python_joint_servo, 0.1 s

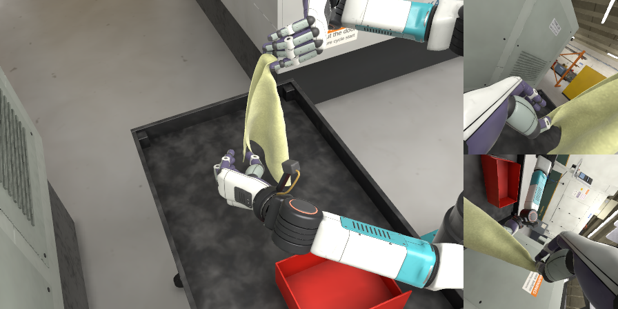R joints 91 49 -41 114 72 -67 -56, 587 -146 1234, 95 -6 -31, 4 100 -8, 0, tips 17 51 119, 22 64 123, 5 44 121, -13 49 119, -28 51 106. L joints 82 15 -61 58 122 -48 21, 671 -119 1037, -40 -86 -30, -91 42 0, 21, tips 15 -30 122, 21 -66 123, 4 -66 123, -12 -66 119, -27 -69 108. Torso joints 303. Camera 853 438 1698, -19 -64 -74, -93 36 -8
right.servo_j([1.596, 0.859, -0.716, 1.984, 1.252, -1.172, -0.970])
right.gripper.move(0.000)
right.move_thumb(0.017, 0.051, 0.119)
right.move_index(0.022, 0.064, 0.123)
right.move_middle(0.005, 0.044, 0.121)
right.move_ring(-0.013, 0.049, 0.119)
right.move_little(-0.028, 0.051, 0.106)
left.servo_j([1.437, 0.262, -1.072, 1.012, 2.131, -0.833, 0.360])
left.gripper.move(0.021)
left.move_thumb(0.015, -0.030, 0.122)
left.move_index(0.021, -0.066, 0.123)
left.move_middle(0.004, -0.066, 0.123)
left.move_ring(-0.012, -0.066, 0.119)
left.move_little(-0.027, -0.069, 0.108)
torso.move(0.303)

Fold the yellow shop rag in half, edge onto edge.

right.servo_j([1.596, 0.859, -0.716, 1.985, 1.252, -1.172, -0.970])
right.move_thumb(0.017, 0.054, 0.118)
right.move_index(0.021, 0.056, 0.121)
right.move_middle(0.004, 0.044, 0.121)
right.move_little(-0.028, 0.051, 0.107)
left.servo_j([1.437, 0.248, -1.078, 1.016, 2.118, -0.816, 0.373])
left.gripper.move(0.022)
left.move_thumb(0.015, -0.029, 0.122)
